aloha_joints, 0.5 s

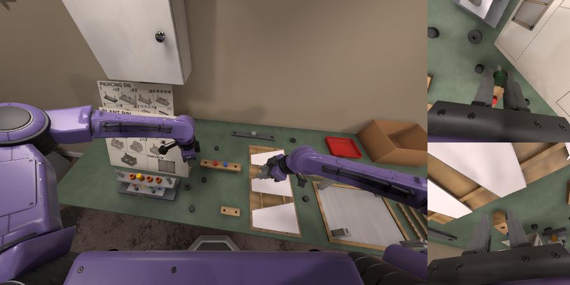R joints 113 79 45 130 -80 -50 -1, 413 -210 94, 22 42 -88, -88 47 0, 30. L joints 112 32 58 109 -56 -78 14, 453 100 126, 1 0 -100, 98 21 1, 20. Torso joints 787. Base. Head 0 52. Camera 125 0 676, 62 0 -79, 0 -100 0
[1.957, 0.561, 1.014, 1.909, -0.982, -1.353, 0.239, 0.22, 1.981, 1.372, 0.789, 2.275, -1.403, -0.870, -0.022, 0.32, 0.787, 0.000, 0.000, 0.000, 0.001, 0.906]

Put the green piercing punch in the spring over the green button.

[2.136, 1.077, 0.884, 2.199, -1.017, -1.524, 0.105, 0.01, 1.982, 1.372, 0.789, 2.275, -1.405, -0.871, -0.019, 0.32, 0.786, 0.000, 0.000, 0.000, 0.002, 0.906]
